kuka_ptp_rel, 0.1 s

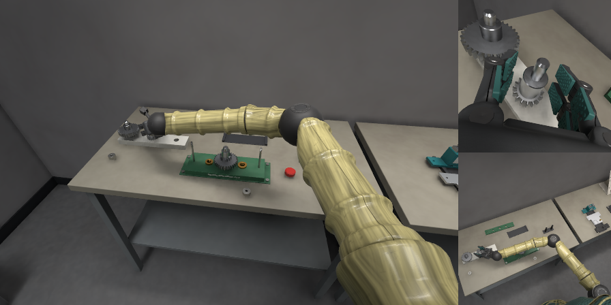R joints 88 17 78 76 36 42 72, 1033 108 85, 80 26 -54, 31 -95 0, 58. Torso joints 641. Base. Head -14 40. Camera 132 -22 649, 74 -19 -65, -25 -97 0

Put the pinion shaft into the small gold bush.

; hold
